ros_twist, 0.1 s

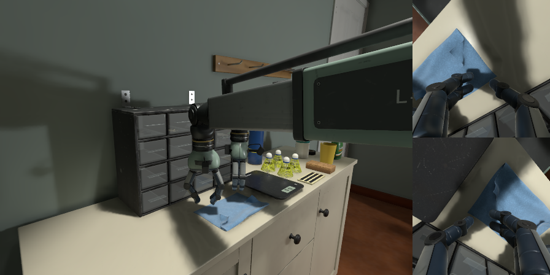R 660 -148 849, -3 3 -100, -68 73 4, 27, tips 0 -22 146, 12 22 147, -12 22 147. L 658 3 849, -3 -3 -100, 66 75 -4, 27, tips 0 23 145, 12 -22 146, -12 -21 146. Camera 216 402 1153, 72 -66 -20, -67 -74 1

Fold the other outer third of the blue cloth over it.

right_twist: {linear: {x: 0.001, y: 0.004, z: -0.025}, angular: {x: 0.00, y: 0.00, z: 0.00}}
right_gripper: {position: 0.027}
right_thumb: {thumb_x: 0.000, thumb_y: 0.000, thumb_z: 0.000}
right_index: {index_x: 0.000, index_y: 0.000, index_z: 0.000}
right_middle: {middle_x: 0.000, middle_y: 0.000, middle_z: 0.000}
left_twist: {linear: {x: 0.002, y: -0.001, z: -0.020}, angular: {x: 0.00, y: 0.00, z: 0.00}}
left_gripper: {position: 0.027}
left_thumb: {thumb_x: 0.000, thumb_y: 0.000, thumb_z: 0.000}
left_index: {index_x: 0.000, index_y: 0.000, index_z: 0.000}
left_middle: {middle_x: 0.000, middle_y: 0.000, middle_z: 0.000}
